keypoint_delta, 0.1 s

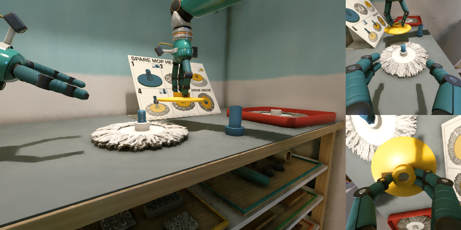R 29 0 522, 0 100 0, -25 0 97, 43, tips 0 -30 145, 12 30 147, -12 30 146. L -193 -2 341, 77 38 52, 52 10 -85, 99, tips 0 59 146, 12 -58 147, -12 -58 147. Base. Camera 113, 0 14 99, 100 0 0

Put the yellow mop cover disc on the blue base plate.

R501500500495500515503500487t500518495i500485496m500485497 L501500500501501497497500504t500500500i500500500m500500500 B500525500
